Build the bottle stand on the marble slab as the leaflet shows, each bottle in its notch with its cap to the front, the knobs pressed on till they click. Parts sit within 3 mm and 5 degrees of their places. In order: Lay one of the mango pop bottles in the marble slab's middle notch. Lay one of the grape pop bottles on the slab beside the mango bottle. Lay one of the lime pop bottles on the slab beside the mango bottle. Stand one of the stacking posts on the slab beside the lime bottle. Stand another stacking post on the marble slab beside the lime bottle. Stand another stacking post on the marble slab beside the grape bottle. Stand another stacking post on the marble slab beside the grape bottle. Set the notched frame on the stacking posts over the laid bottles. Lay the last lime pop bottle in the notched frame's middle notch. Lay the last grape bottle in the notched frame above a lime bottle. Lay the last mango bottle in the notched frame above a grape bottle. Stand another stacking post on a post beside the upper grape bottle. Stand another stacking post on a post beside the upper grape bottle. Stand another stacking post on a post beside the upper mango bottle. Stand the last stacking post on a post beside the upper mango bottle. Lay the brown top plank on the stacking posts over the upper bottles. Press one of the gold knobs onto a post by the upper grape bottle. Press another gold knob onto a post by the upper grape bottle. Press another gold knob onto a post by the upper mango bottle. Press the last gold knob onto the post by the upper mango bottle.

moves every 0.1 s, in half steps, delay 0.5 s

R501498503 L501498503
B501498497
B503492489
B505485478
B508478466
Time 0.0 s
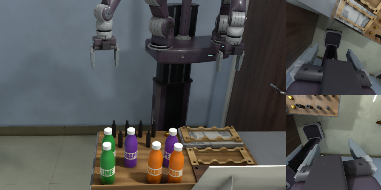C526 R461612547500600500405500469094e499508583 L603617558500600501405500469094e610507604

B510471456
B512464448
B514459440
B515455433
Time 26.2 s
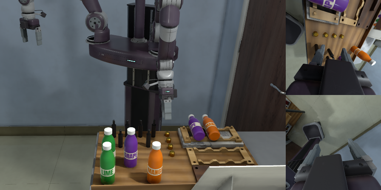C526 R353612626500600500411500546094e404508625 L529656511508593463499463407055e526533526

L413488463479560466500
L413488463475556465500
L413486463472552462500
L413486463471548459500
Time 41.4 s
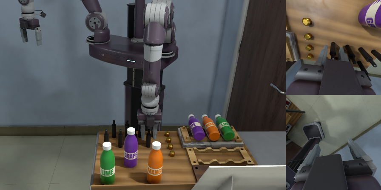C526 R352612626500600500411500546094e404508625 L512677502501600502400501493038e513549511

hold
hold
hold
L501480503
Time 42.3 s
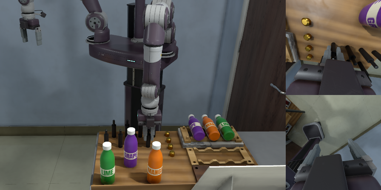C526 R352612626500600500411500546094e404508625 L512677502501600501400501493019e513550512

hold
hold
L503478503
L510456503
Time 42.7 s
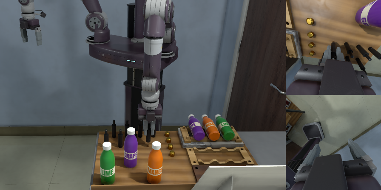C526 R352612626500600500411500546094e404508625 L512670502501600501400501493019e514543513

L530440505
L555434506
L578450505
L596474509
L605488507
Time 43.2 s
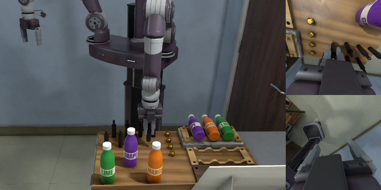C526 R352612626500600500411500546094e404508625 L512668502501600501400501493019e514541514

L606494508
L606496508
L606496510
L606496510
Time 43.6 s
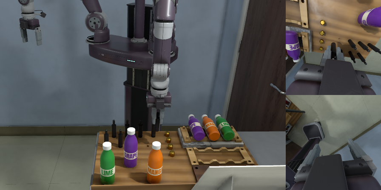C526 R352612626500600500411500546094e404508625 L523656503500600501400500493019e523530519

L606496510
L606496510501502498500
L606496510
L604498509
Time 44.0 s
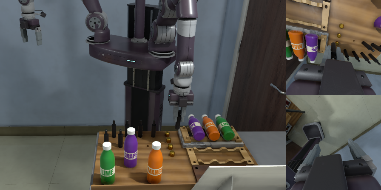C526 R353612626500600500411500546094e404508625 L545654505500600501400500493019e541528522

L604498509
L604496509
L604496509
L600502508
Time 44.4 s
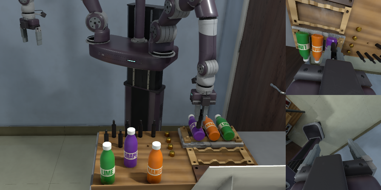C526 R353612626500600500411500546094e404508625 L568654507499600501400499494019e556529526

L592510508
L567532506
L541550504
L518548502
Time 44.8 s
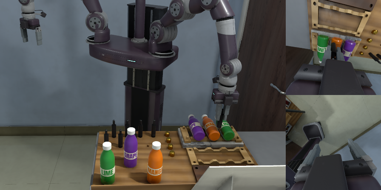C526 R353612626500600500411500546094e404508625 L590653508499600501400499494019e569533532

L504534501
L499518502
hold
hold
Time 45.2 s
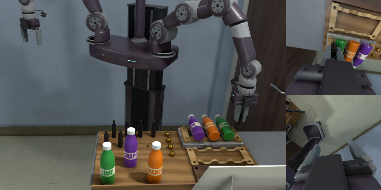C526 R353612626500600500411500546094e404508625 L609656510499600501400499494019e579540535

hold
hold
hold
L496498499
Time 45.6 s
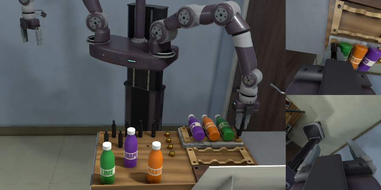C526 R353612626500600500411500546094e404508625 L611664510500600501400500494019e582547533

hold
hold
hold
L499500502
L501500504
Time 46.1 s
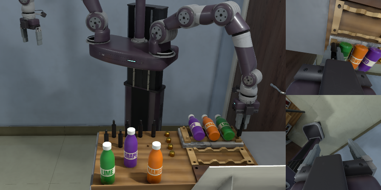C526 R353612626500600500411500546094e404508625 L611665510500600501400500494019e582547533

L501502504499498502500
L499506502
L500508500
L500508500
L497508501
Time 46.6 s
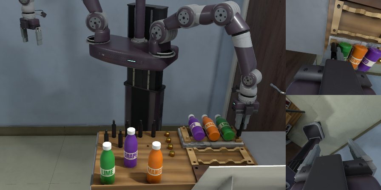C526 R353612626500600500411500546094e404508625 L611665510500600501400500494019e582547533

L497508501
L500508500
L500508500
L499506502500500500515
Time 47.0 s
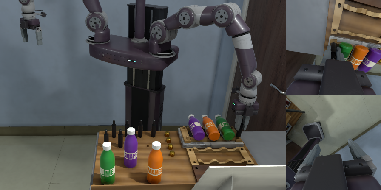C526 R353612626500600500411500546094e404508625 L611666510499600501400499493019e583549533

L499502502500500500509
hold
hold
hold
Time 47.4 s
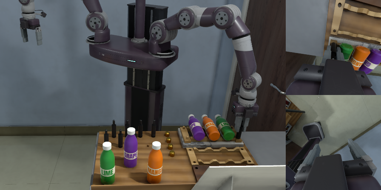C526 R353612626500600500411500546094e404508625 L611669510499600501400499493019e583550533

hold
L497476501
L496452501
L489428503
L477414506
L449428509500500500500
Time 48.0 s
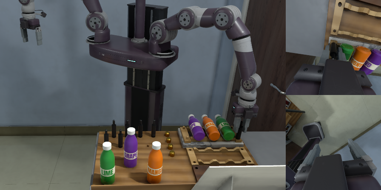C526 R353612626500600500411500546094e404508625 L611669510499600501400499493028e584551533

L423456512
L406486513
L398506512
L395516513500502500500
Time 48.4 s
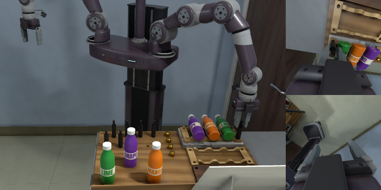C526 R353612626500600500411500546094e404508625 L610660510499600501400499493028e581543534

L395518513500502500510
Re500502500 L395518513e457494470
L397518514
L412516513
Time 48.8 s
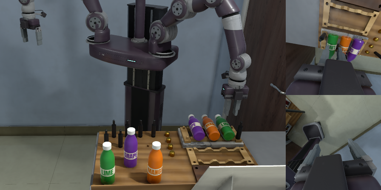C526 R353612626500600500411500546094e404508625 L595650512500600500400500493028e571530536

L427512511
Re500502500 L430512510499500502500e463506470
L419514512
L407518515
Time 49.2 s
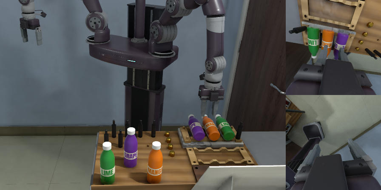C526 R353612626500600500411500546094e404508625 L572653515501600501400501494038e560528531

L398520517
L395518513
L404514512
L417512512
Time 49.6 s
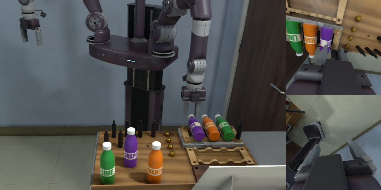C526 R353612626500600500411500546094e404508625 L555656517500600500400500494038e551528526

L436510510
L458506506
L480504504
hold
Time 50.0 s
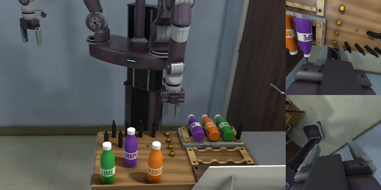C526 R353612626500600500411500546094e404508625 L533660520502600501400502494038e532532518

hold
hold
L502498501500500500500
hold
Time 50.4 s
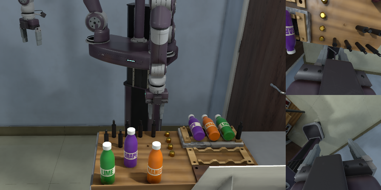C526 R352612626500600500411500546094e404508625 L520662522502600501400502494038e517534518

L500506500
L500524500
L503540499502500501500
L504552499
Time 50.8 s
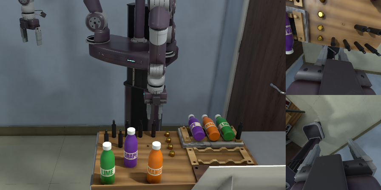C526 R353612626500600500411500546094e404508625 L518662522501600501400501494038e517534518

L503552499
L502542501
L502526501
L502510501
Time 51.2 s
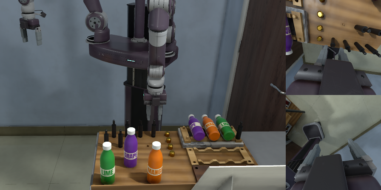C526 R352612626500600500411500546094e404508625 L518665522501600501400501494038e516537516

hold
hold
L502498501500500500462
hold
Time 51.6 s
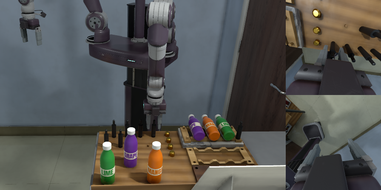C526 R353612626500600500411500546094e404508625 L518676521501600502400501494038e516548511

hold
hold
hold
hold
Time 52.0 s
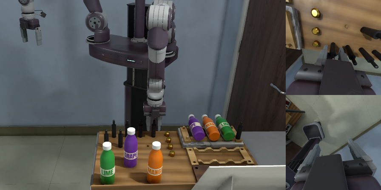C526 R353612626500600500411500546094e404508625 L518677522501600502400501494038e516550510

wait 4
L503480503
L503462503
L501464503
L501478503
L501490503
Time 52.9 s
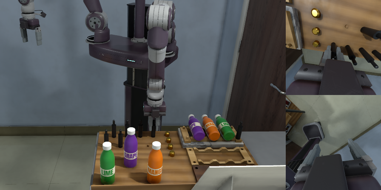C526 R353612626500600500411500546094e404508625 L518677521501600502400501494019e516550510

L502496501
hold
hold
L501480503
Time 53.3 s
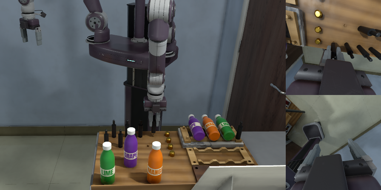C526 R353612626500600500411500546094e404508625 L518671522501600502400501494019e517544513

L501454503
L503426503
L505408504502498501500
L515418507506492502500
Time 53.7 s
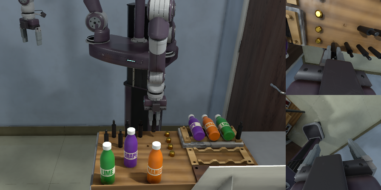C526 R353612626500600500411500546094e404508625 L518670522501600502400501494019e517542513

L523436507510486501500
L544456507512482502500
L576480511514478502500
L603498513513474500500
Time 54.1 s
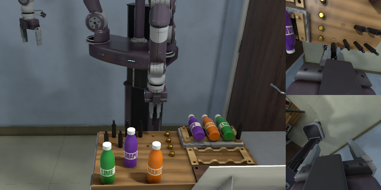C526 R352612626500600500411500546094e404508625 L518658521501600501400501494019e517532519

L617508515512472495500
L619512514511468493500
L619510514509462492500
L619508514505458489500
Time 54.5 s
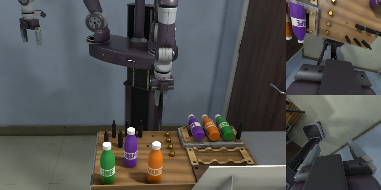C526 R352612626500600500411500546094e404508625 L526645523499600508402500482019e524519530

L619508514504454489500
L620510512504450489500
L620510510500446487500
L618510510497442489500
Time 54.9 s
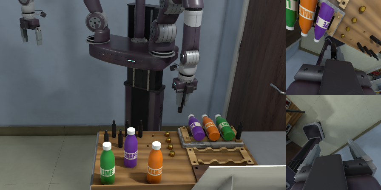C526 R353612626500600500411500546094e404508625 L550647526496599516408503460019e544521530

L618510510493436489500
L614514510490434491500
L604520509488434490500
L582532505487436490500
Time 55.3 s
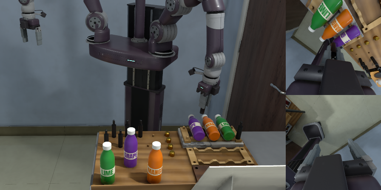C526 R353612626500600500411500546094e404508625 L576649529496599517429509430019e562525535

L550546501488444492500
L523550499491462495500
L507540498495482496500
L500526500
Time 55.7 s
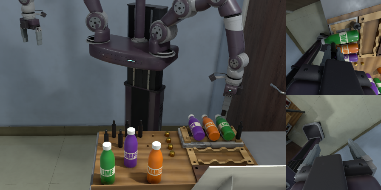C526 R353612626500600500411500546094e404508625 L600653531496599510471508405019e576531542

L497510501498498499500
L497502501
hold
hold
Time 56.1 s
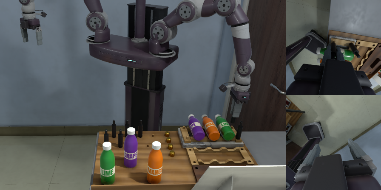C526 R353612626500600500411500546094e404508625 L610662531498600501505502400019e585540545

L500498500
hold
L498498499
hold
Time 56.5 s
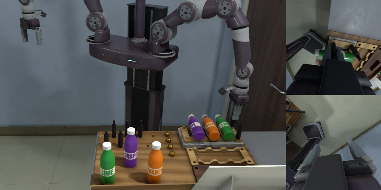C526 R353612626500600500411500546094e404508625 L610665531498600500507501400019e586542545

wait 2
L498498499
L499498497501502498500
L499502497
L499506497
L500508500
L499508502
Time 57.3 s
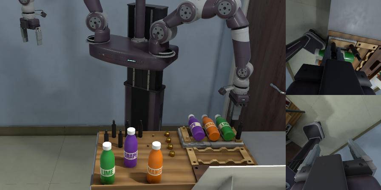C526 R353612626500600500411500546094e404508625 L610665531498600500507501400019e586542544

L499508502
L500508500
L500508500
L498508499
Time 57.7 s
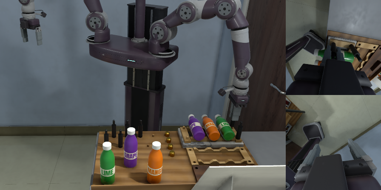C526 R353612626500600500411500546094e404508625 L609666530499600501506501400019e586543544

L498506499500500500515
L500502500500500500509
hold
hold
